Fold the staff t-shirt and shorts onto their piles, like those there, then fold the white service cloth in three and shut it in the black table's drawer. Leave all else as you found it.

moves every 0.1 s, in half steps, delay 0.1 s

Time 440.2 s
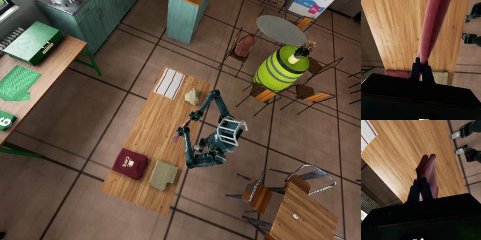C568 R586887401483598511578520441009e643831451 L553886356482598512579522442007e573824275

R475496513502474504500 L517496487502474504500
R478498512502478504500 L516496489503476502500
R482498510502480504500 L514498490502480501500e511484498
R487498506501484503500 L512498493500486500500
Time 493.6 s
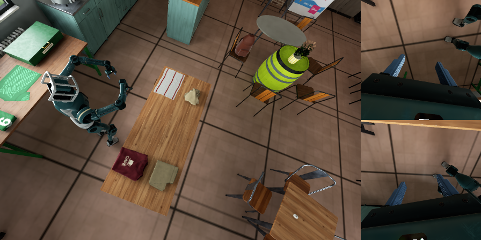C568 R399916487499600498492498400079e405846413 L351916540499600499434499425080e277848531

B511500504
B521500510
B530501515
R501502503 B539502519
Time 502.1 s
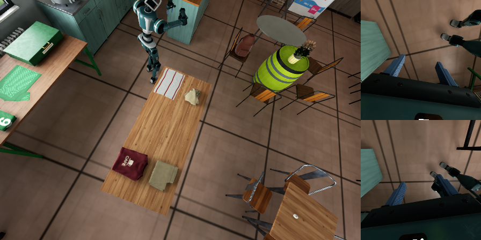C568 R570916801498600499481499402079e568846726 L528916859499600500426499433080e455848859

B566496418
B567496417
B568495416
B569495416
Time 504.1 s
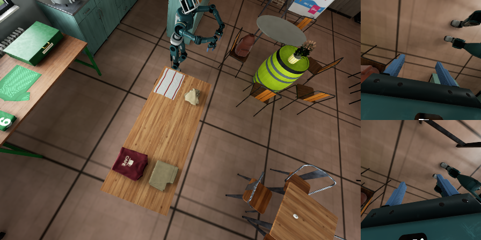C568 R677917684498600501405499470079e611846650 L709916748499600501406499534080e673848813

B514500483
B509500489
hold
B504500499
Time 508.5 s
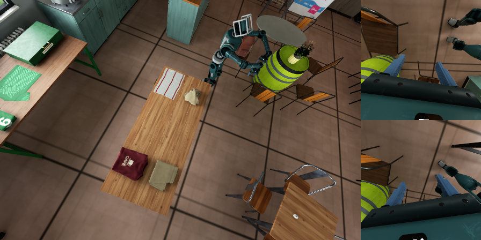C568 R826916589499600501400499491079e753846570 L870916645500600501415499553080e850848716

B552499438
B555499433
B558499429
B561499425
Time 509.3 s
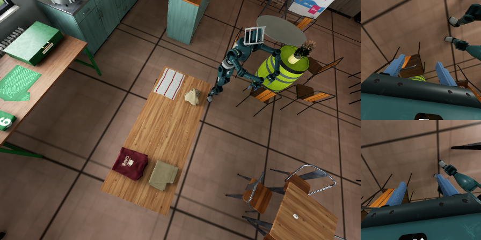C568 R814916527499600502406499533079e740846539 L877916559500600501445499583080e887848633

B570498416
B570498416
B570499416
B569498416
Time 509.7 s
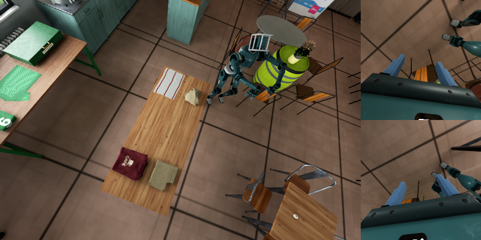C568 R794916493500600502417499556079e726846524 L864916509500600501467499595080e892848577

B568498418
B566499420
B564499422
B562499425
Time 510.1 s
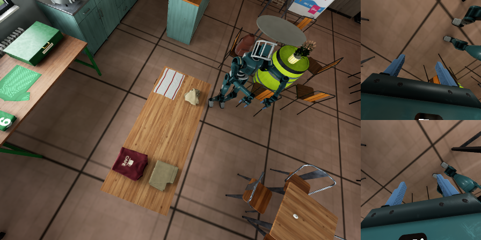C568 R767916467500600502433499575079e709846513 L839916464500600501492499600080e883848523

B559499429
B555500433
B551500438
B548500442
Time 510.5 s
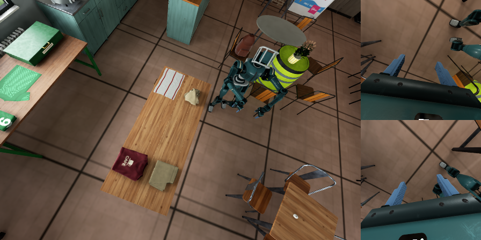C568 R739917449501600502451499587079e692846508 L808916431501600501514499599080e865848480

B544500447
B539500453
B534501459
B529501465
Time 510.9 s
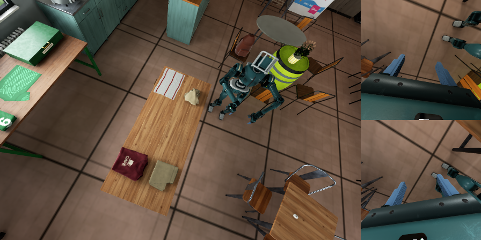C568 R716917441501600502466499594079e679846506 L781916412501600501530499595080e845848450

B524501472
B518500478
B512500485
B507500492
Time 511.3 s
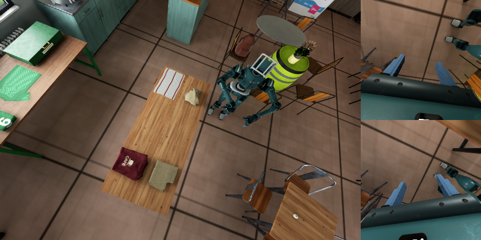C568 R704917437501600502474499597079e672846506 L767916403501600501538499593080e832848435

B503501496
B502502494
B504504488
B508506481
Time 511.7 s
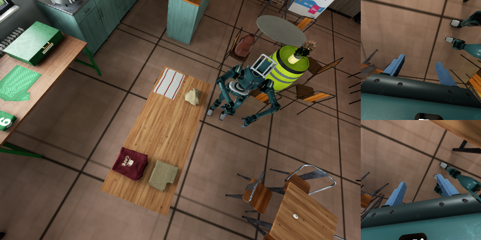C568 R700916437501600502477499597079e671846506 L762916401501600500540499592080e829848432

B511507474
B514509467
B516511460
B518513454
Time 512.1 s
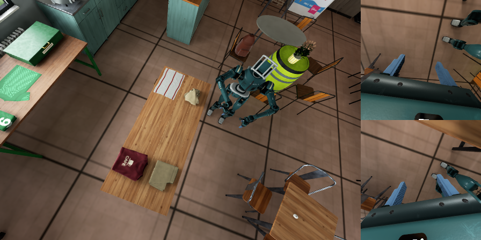C568 R693916439501600502484499599079e669846510 L752916398501600500547499588080e822848424

B520514449
B523515444
B525516438
B527517433
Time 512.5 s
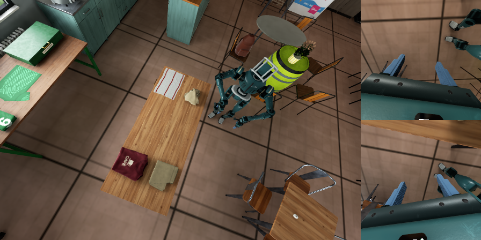C568 R680916444501600501499499600079e667846517 L732916395501600500560499580080e805848410

B528518430
B530520427
B531520423
B532521420
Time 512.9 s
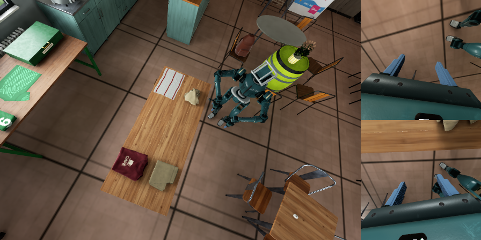C568 R663916454502600501520499598079e666846528 L704916395501600500575499566080e778848394

B533521418
B534521417
B534521416
B534522416
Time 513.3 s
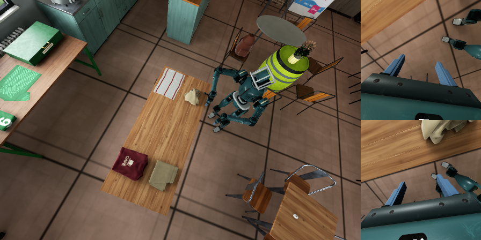C568 R647916470502600501544499590079e667846541 L672916403501600500589499545080e743848384

B534522416
B534522417
B534521418
B533521420
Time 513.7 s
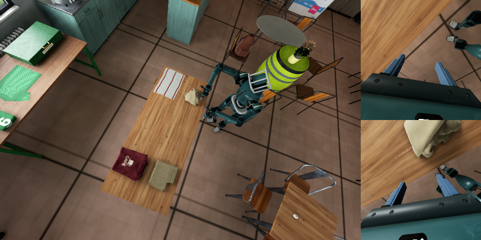C568 R634916490502600500565499576079e672846554 L641916418501600500598499521080e706848382

B531520423
B530519426
B529518429
B527518433
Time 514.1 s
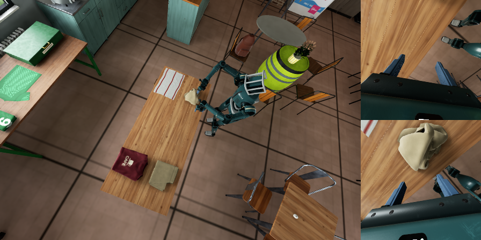C568 R627916511502600500581499559079e680846564 L618916440501600500600499498080e672848390

B525517438
B522515443
B520514448
B518512454
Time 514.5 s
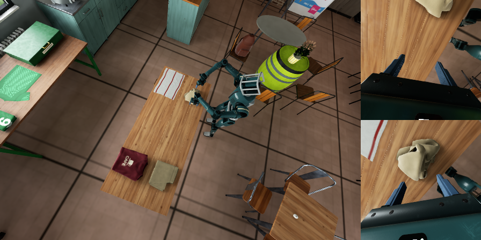C568 R625916528502600499591499542079e687846571 L602916461501600499598499479080e646848401

B516511460
B513509467
B511508473
B508506480
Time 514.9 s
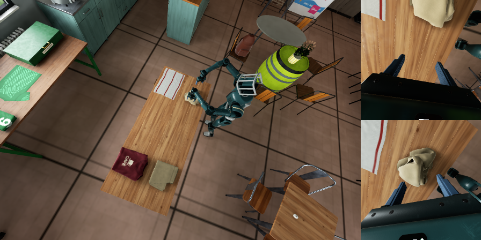C568 R626917540502600499595499530079e693846574 L595916476501600499594499467080e631848411

B505504487
B502502494
hold
hold
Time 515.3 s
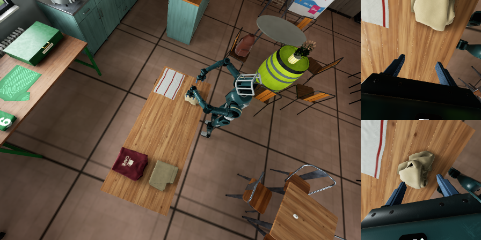C568 R627916544502600499597499526079e695846575 L593916481501600499593499463080e626848415

hold
hold
R507508493500494500500
R517518485502486501503
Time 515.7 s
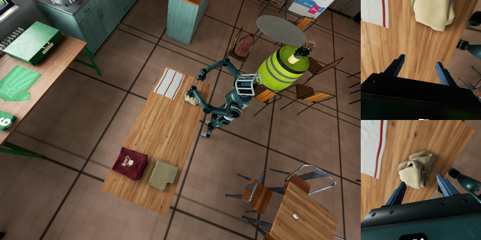C568 R627916544502600499596499526079e695846575 L593916481501600499593499463080e626848415

R524530477503478502500
R528536471502474504494
R532540468502472504500
R534540469505470503497
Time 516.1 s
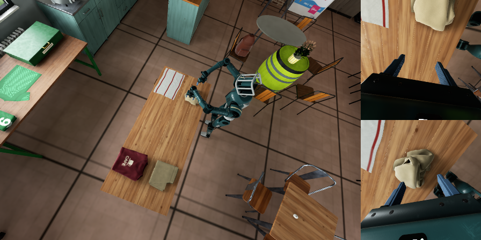C568 R632922539500600501592500540078e695847576 L593916481501600499593499463080e626848415

R534540469505470503500
R532540468503470502500
R532542468503470502500
R531540465502470504500
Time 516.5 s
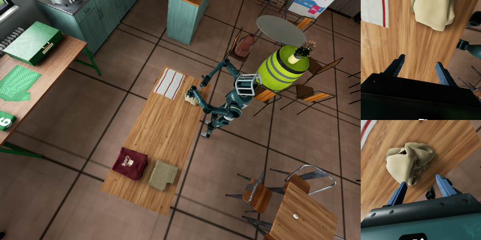C568 R638930533497600504582500557075e695850577 L593916481501600499593499463080e626848415

R531538465502470504500
R533540467503470502497
R533540467503470502507e486510489
R533540467503470502500
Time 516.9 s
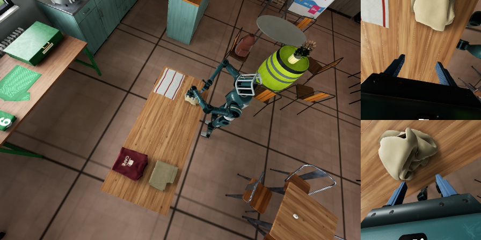C568 R646940524494600505564500576072e694854576 L593916481501600499593499463080e626848415

R532540468504472505500
R531538470502472504500
R525530476503476502500
R520522480502482501503
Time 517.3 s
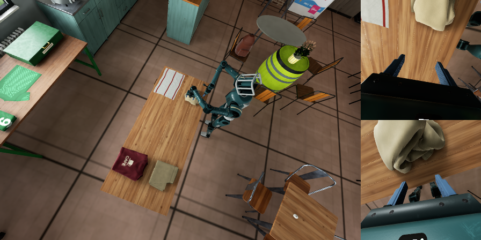C568 R653948517490599506546499589072e691857573 L593916481500600499593499463080e626848415

R509512489
R504504498500498500495
hold
hold
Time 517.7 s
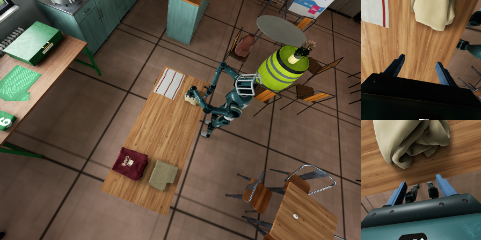C568 R656951514489599506539499592075e689859572 L593916481501600499593499463080e626848415

hold
hold
R492508512500502500500
R488518523502506501496
R483528534502508501500
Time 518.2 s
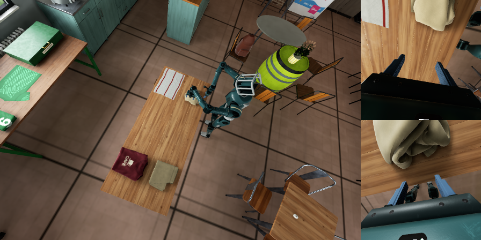C568 R655952515489599506539499592070e689859572 L593916481500600499593499463080e626848415

R479536541501510503500
R478542543501512503500
R481546538501512503496
R479548529501512503500
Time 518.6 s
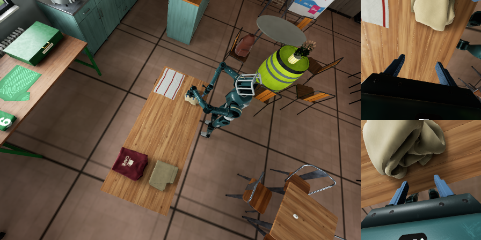C568 R651959524488599508546498589066e691863574 L593916481500600499593499463080e626848415

R479548525502510504500
R483550520501506503500
R485552516
R485554512500502500500e503550492
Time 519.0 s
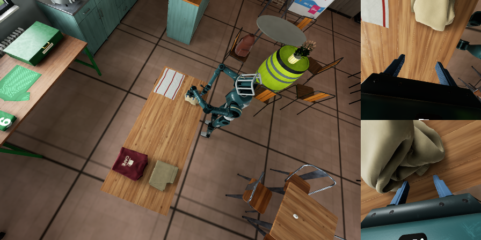C568 R647970529487599509552499585062e691870573 L593916481500600499593499463080e626848415

R485556509
R491548506
R495534504
R497518501
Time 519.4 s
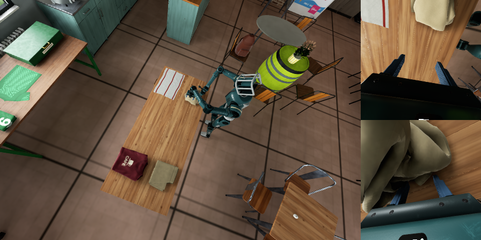C568 R644982532487599510553499585062e691879571 L593916481501600499593499463080e626848415

R497506501
hold
R502500501
hold
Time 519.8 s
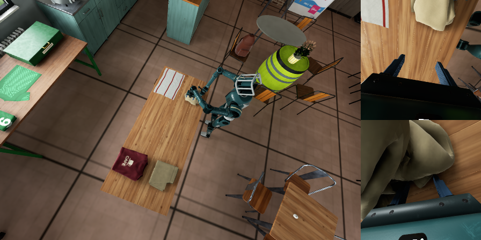C568 R644984532487599509553499585062e691881570 L593916481500600499593499463080e626848415

R500502500
R500504500
R500504500
R499504502
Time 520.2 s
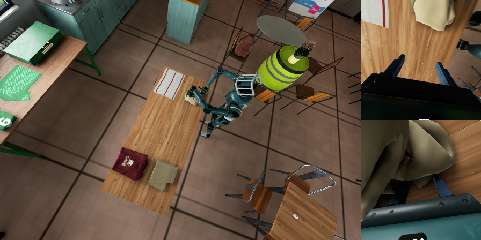C568 R644984532487599509553499585062e691881570 L593916481501600499593499463080e626848415

R499506502
R500506500500500500493
R500504500
R499504502
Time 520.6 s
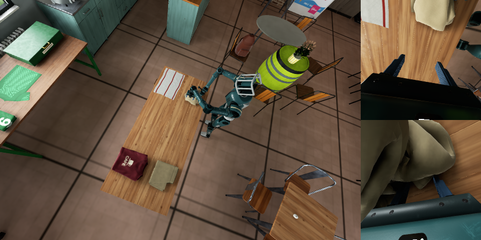C568 R644985532487599509553499585062e691882570 L593916481501600499593499463080e626848415

R499504502
hold
R500504500
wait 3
R501506503
hold
R501504503
R502504501501500498493
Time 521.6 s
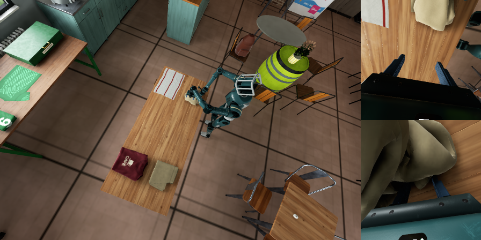C568 R643986532486599509553499585055e691882570 L593916481500600500593499463080e626848415

hold
R499506502
hold
R501504503500500500493
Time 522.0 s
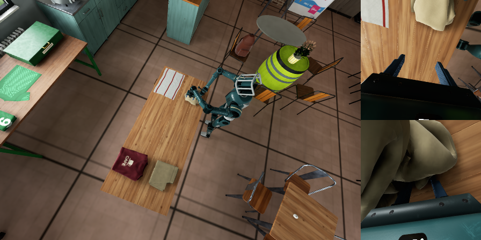C568 R643986532487599509553499585049e691882570 L593916481500600499593499463080e626848415

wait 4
R501506503
hold
hold
hold
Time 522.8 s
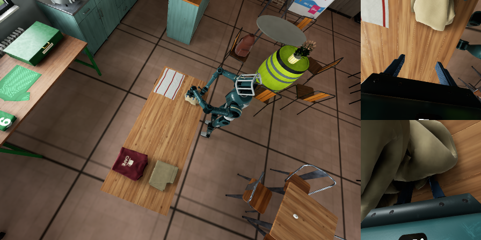C568 R643986532487599509553499585042e691882570 L593916481500600499593499463080e626848415

R501504503
hold
hold
hold
R501506503
hold
hold
R501504503
hold
hold
hold
R501506503
hold
hold
R501504503
hold
hold
R501506503
hold
hold
R501504503
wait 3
R501506503
hold
hold
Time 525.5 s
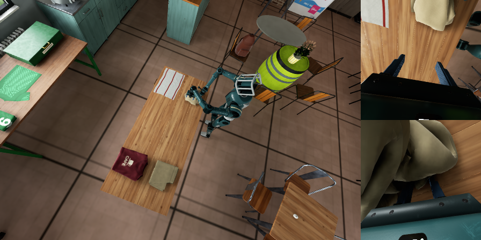C568 R643986532487599509553499585042e691882570 L593916481500600499593499463080e626848415

R501504503
hold
hold
R501506503
hold
hold
R501504503
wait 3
R501506503
hold
hold
R501504503
R501504503503500499493
hold
hold
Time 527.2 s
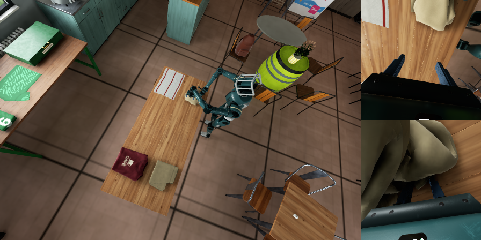C568 R643986532486599510553499585040e691882570 L593916481500600499593499463080e626848415

R502506501500500500497
hold
hold
R503506502499500497495
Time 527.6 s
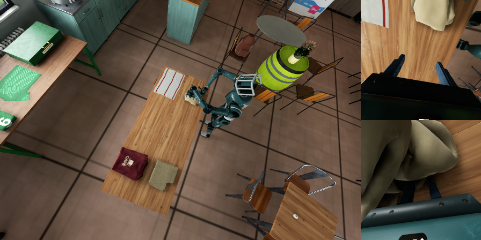C568 R643986532486599510552499585032e691882570 L593916481500600499593499463080e626848415

hold
R502504501
hold
R502506501500502500493
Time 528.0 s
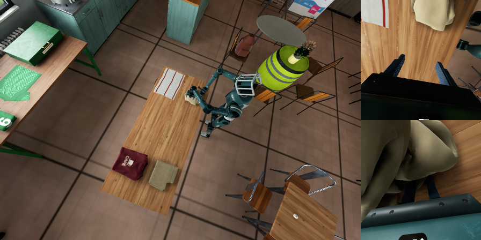C568 R643986532486599509552499585028e691882570 L593916481500600499593499463080e626848415

hold
R498504499
hold
R500504500500500500492
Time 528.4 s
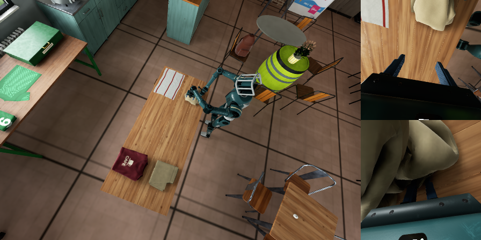C568 R643986532486599510553499585021e691882570 L593916481500600499593499463080e626848415

hold
hold
R500506500
R500506500501500498495
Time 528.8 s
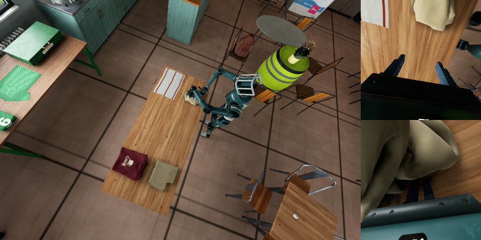C568 R643986532486599510553499585014e691882570 L593916481500600499593499463080e626848415

R500504500
hold
hold
R500506500500500500495
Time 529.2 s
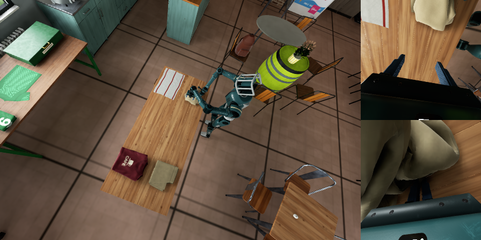C568 R643986532487599510553498585007e691882569 L593916481500600499593499463080e626848415

hold
R502504504
hold
R502506504
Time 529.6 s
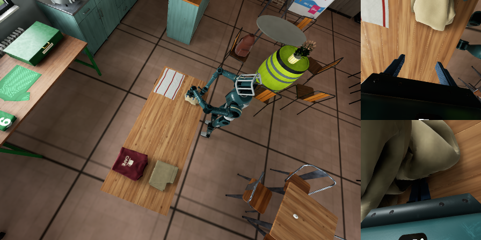C568 R643986532487599510553499585003e691882569 L593916481500600499593499463080e626848415

hold
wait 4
R502504504500498500500 L512506503500494500503
R502502504497496501500 L526512504500486500496
R504500505494494501500 L541520507500478500500
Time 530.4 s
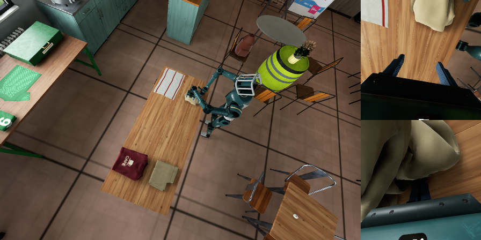C568 R643986532486599509552499586003e691882570 L595917481500600500594499466083e626848414

R505496503494494501500 L551526509500472500494
R505494503494492501500 L555530511500470500500
R505494503493492503500 L553532510500470500500
R507494504493492503500 L552534512500470500500e500498507
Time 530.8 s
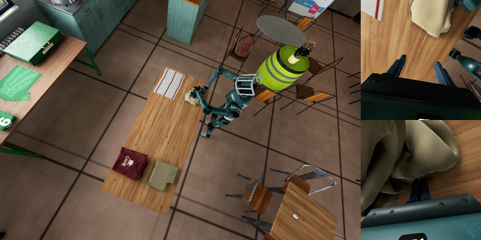C568 R644985533485599504547504588003e693881572 L605923483500600500599500486073e626849413

R507492504493492503500 L551536513500470500495
R506492506493492503500 L550536515500470500500
R507494507493492503500 L549538512500470500497
R507494507493492503500 L545538515500470500500
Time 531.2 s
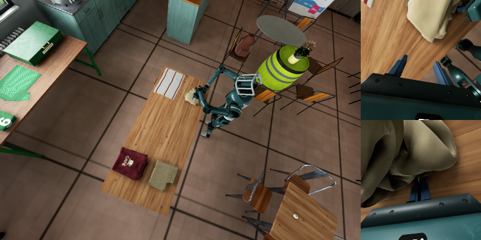C568 R646983534482598498542509590003e696880576 L616931486500600500600500508065e626850415

R509492508492490502500 L542538515503470499500
R511492509490490501500 L541540517504470500500
R511492509489490502500e528496523 L540540519505470503497
R512492510488490504500e533500523 L538542519507470504500e502512523
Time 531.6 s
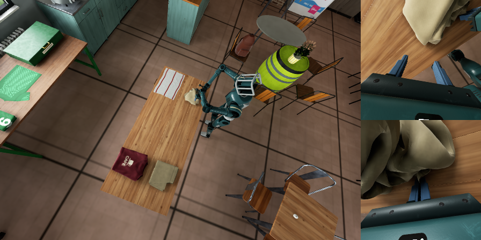C568 R647982535481598492536514592003e700878579 L624938489500600501596500528065e625853419

R516492512488490504500e533496523 L538544519508470503500
R516492515489488502500e534496521 L535544520508472503500
R518492516489488502500e538500522 L533548519507472504496
R518492516488490504500e537496521 L532550520507470504500
